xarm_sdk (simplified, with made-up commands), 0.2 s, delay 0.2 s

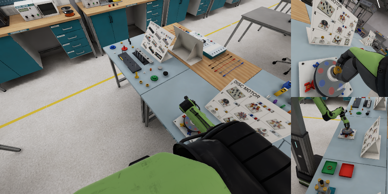R 261 -466 103, -2 -6 -100, -57 -82 7, 18, tips 10 29 124, 25 62 125, 7 62 126, -11 43 56. Base. Head -22 56. Camera 115 -26 840, 52 -21 -83, -38 -93 0
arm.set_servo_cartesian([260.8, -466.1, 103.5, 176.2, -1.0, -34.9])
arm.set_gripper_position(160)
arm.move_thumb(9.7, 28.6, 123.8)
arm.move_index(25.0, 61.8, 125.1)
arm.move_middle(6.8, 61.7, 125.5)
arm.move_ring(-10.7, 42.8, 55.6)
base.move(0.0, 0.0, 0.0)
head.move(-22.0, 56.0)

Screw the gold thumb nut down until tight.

arm.set_servo_cartesian([262.8, -466.5, 103.4, 175.9, -1.0, -37.1])
arm.set_gripper_position(223)
arm.move_thumb(10.7, 24.1, 124.0)
arm.move_index(25.2, 65.5, 125.7)
arm.move_middle(6.6, 66.5, 126.1)
arm.move_ring(-10.8, 42.9, 55.5)
base.move(0.1, 0.0, 0.0)
head.move(-22.2, 56.0)
